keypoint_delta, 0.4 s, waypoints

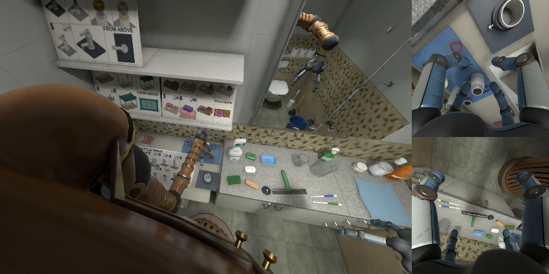R 615 645 -49, 0 100 0, -84 0 54, 195, tips 0 -110 179, 109 0 179, 0 109 179, -109 0 179. L -35 993 509, -2 100 -3, 4 -3 -100, 78, tips 0 49 178, 49 0 179, 0 -49 179, -49 0 179. Base. Head 33 54. Camera 1123, 0 81 59, 100 0 0

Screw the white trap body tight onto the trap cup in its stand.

R500500500500499500500500500 L437506566485504513523499501t500500500i499500500m500500500r500500500 B500500500
